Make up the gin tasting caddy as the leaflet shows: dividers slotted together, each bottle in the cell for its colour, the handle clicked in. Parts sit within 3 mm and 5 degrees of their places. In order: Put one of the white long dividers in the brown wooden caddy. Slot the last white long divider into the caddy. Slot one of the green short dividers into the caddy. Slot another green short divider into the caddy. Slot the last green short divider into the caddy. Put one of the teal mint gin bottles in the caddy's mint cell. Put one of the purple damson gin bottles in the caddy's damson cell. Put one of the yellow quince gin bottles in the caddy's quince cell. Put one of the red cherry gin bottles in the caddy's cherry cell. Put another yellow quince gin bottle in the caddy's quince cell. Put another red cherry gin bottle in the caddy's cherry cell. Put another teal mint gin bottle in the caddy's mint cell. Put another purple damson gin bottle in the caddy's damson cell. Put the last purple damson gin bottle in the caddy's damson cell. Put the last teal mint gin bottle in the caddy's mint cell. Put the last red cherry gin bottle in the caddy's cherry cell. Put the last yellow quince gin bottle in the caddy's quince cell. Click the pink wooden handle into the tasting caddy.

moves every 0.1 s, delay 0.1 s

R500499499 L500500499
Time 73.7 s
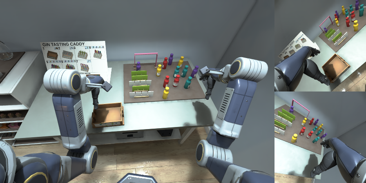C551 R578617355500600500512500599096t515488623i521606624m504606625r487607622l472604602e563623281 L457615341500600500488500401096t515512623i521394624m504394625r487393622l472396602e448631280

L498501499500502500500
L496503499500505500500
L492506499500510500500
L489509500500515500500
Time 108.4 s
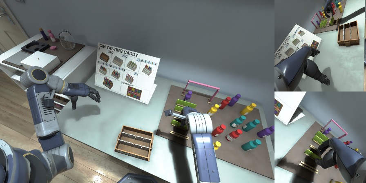C551 R558650321500600500537500593021t515528625i524565626m507564626r490540566l478539559e553631225 L437629334500600500408500461096t515512623i521394624m504394625r487393622l472396602e429624271

R504519501
R500518499
R499516499500500500500
R500512499
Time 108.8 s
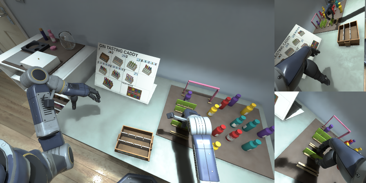C551 R561658322500600500537500593021t515528625i524565626m507564626r490540566l478539559e553631223 L437629334500600500408500461096t515512623i521394624m504394625r487393622l472396602e429624271

R500508500
R501504500
hold
hold
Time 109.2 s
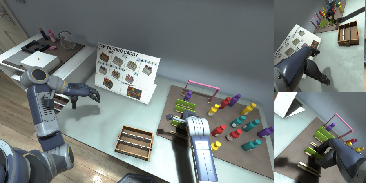C551 R561661322500600500537500593021t515528625i524565626m507564626r490540566l478539559e553631222 L437629334500600500408500461096t515512623i521394624m504394625r487393622l472396602e429624271

hold
Rt500506500i500494500m500494500
hold
Rt500506500i500494500m500494500
Rt500506500i500494500m500494500
Rt500505500i500494500m500494500
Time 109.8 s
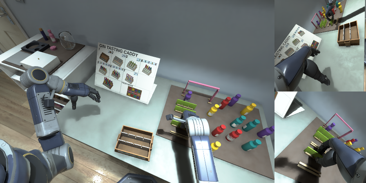C551 R561661322500600500537500593010t515534625i524559626m507559626r490540566l478539559e553631222 L437629334500600500408500461096t515512623i521394624m504394625r487393622l472396602e429624271

Rt500506500i500494500m500494500
Rt500506499i500494499m500495499
Rt500503499i499498499m500498499
Rt500507497i499497498m499497497r500500498l501500499
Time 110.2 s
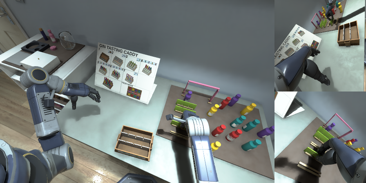C551 R561661322500600500537500593000t515538625i524553626m507553626r490540566l478539559e553631222 L437629334500600500408500461096t515512623i521394624m504394625r487393622l472396602e429624271

Rt501512496i498496498m499495497r500500497l501500497
Rt501512495i499495498
Rt501511496r500500497
Ri499494498m499494497r500500497l500500498
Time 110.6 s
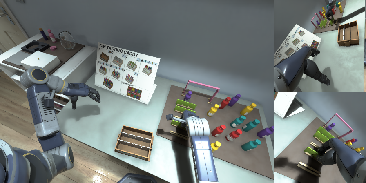C551 R561661322500600500537500593000t515540624i524553625m506553625r490540563l479539557e553631222 L437629334500600500408500461096t515512623i521394624m504394625r487393622l472396602e429624271

Rl500500498
Rr500500497l501501498
R500496498r500501497l501501498
R500490498
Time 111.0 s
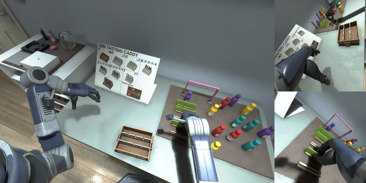C551 R561661322500600500537500593000t515540624i524553625m506553625r490540561l479540555e553631222 L437629334500600500408500461096t515512623i521394624m504394625r487393622l472396602e429624271

R501482499r500501497l500500498
R501474499
R501470499
R501469500r500501499l500501499
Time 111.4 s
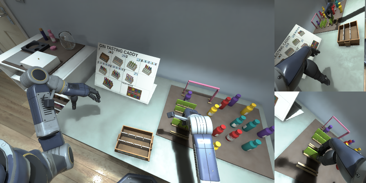C551 R561654322500600500537500593000t515540624i524553625m506553625r490541557l479540552e553631224 L437629334500600500408500461096t515512623i521394624m504394625r487393622l472396602e429624271

R497472499500498500500
R490478497500494500500
R482485494500489500500r499501499l500501499
R475493492500484500500
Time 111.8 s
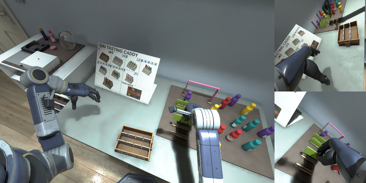C551 R559642322500600500533500594000t515540624i524553625m506553625r490542557l479541551e553632230 L437629334500600500408500461096t515512623i521394624m504394625r487393622l472396602e429624271

R471499491500482500500
R471500491501482501500
R471500492501482501500
R471500492500482501500
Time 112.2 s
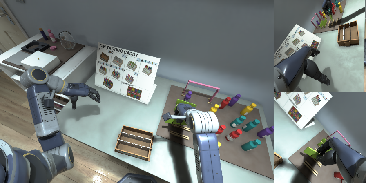C551 R547641319500600501509499600000t515540624i524553625m506553625r490542556l478542551e553631227 L437629334500600500408500461096t515512623i521394624m504394625r487393622l472396602e429624271

R471500492500482500500
R471499492501482500500
R471499491501482501500
R471500491500482501500
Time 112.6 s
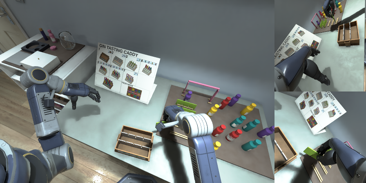C551 R534641316500600501481499598000t515540624i524553625m506553625r490542556l478542551e554631226 L437629334500600500408500461096t515512623i521394624m504394625r487393622l472396602e429624271

R472501491500482501500
R472501492500482501500
R472500492501482501500
R471499492501482500500
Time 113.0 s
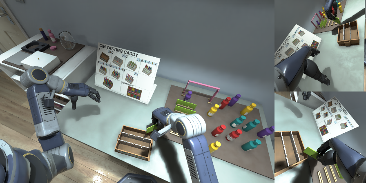C551 R522641312498600501455498589000t515540624i524553625m506553625r490542556l478542551e554631227 L437629334500600500408500461096t515512623i521394624m504394625r487393622l472396602e429624271

R471500492501482500500
R471500493500482501500
R471499493500482501500
R472499492501482500500
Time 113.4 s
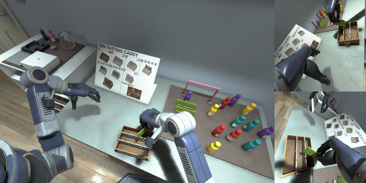C551 R509641309498600501432497574000t515540624i524553625m506553625r490542556l478542551e555632231 L437629334500600500408500461096t515512623i521394624m504394625r487393622l472396602e429624271

R472499492501482500500
R473499492500482501500
R472499491500482501500
R472500491501482501500
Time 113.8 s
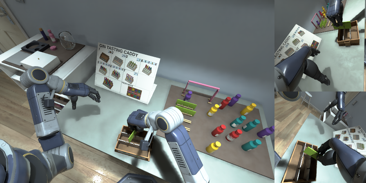C551 R496641306497600501415497552000t515540624i524553625m506553625r490542556l478542551e554631238 L437629334500600500408500461096t515512623i521394624m504394625r487393622l472396602e429624271

R477503492501486501500i498494498m500495498r500501500
R488507495500493500500
R496508498
R500506499500499501500
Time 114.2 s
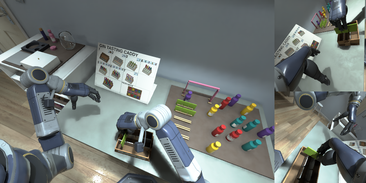C551 R486643303497600501406497534000t515540624i524552625m506553625r490543556l478542551e553631243 L437629334500600500408500461096t515512623i521394624m504394625r487393622l472396602e429624270

R501504498
hold
hold
hold
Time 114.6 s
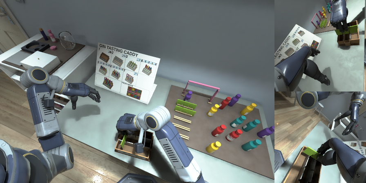C551 R486645303496600501406496533000t515540624i524552625m506553625r490543556l478542551e553631242 L437629334500600500408500461096t515512623i521394624m504394625r487393622l472396602e429624271

R501500499500499500500
R502501499500498501500
R502503499500496501500
R502504498501494501500
R502504498501496501500
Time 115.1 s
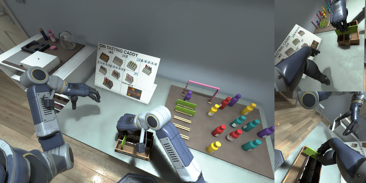C551 R486646303495600501405495530000t515540624i524552625m506553625r490543556l478542551e553631242 L437629334500600500408500461096t515512623i521394624m504394625r487393622l472396602e429624271

R501504498
R501504499
R501504499
R501503499
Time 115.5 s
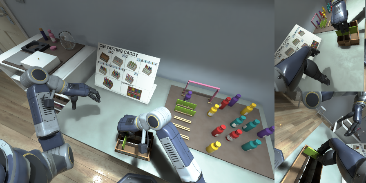C551 R487647303494600501404494527000t515540624i524552625m506553625r490543556l478542551e553631241 L437629334500600500408500461096t515512623i521394624m504394625r487393622l472396602e429624271

hold
R501500499
R501500499
hold
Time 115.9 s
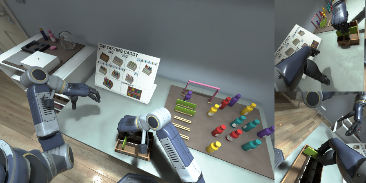C551 R487648303494600501404494527000t515540624i524552625m506553625r490543556l478542551e553631240 L437629334500600500408500461096t515512623i521394624m504394625r487393622l472396602e429624271

hold
hold
R500500499
R500501498500500501500
R500502498
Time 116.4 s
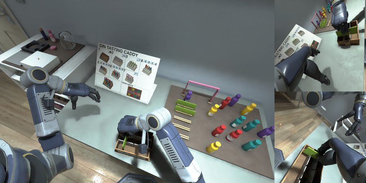C551 R487649303494600501404494527000t515540624i524552625m506553625r490543556l478542551e553631240 L437629334500600500408500461096t515512623i521394624m504394625r487393622l472396602e429624271

R501502499
R501503499
R500504499
R500504499
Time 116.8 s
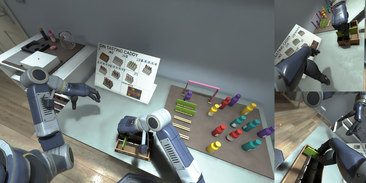C551 R487650303494600501404494527000t515540624i524552625m506553625r490543556l478542551e554631239 L437629334500600500408500461096t515512623i521394624m504394625r487393622l472396602e429624271

R501503499
R502503500t500510497i498493497
R502503501
hold
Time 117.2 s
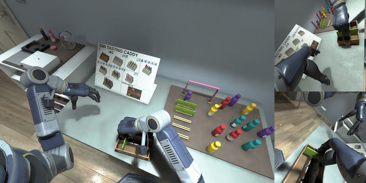C551 R486651302494600501404494527000t515540624i524553626m506553625r490543556l478542551e554631239 L437629334500600500408500461096t515512623i521394624m504394625r487393622l472396602e429624271

R501501500
R501501500
hold
hold
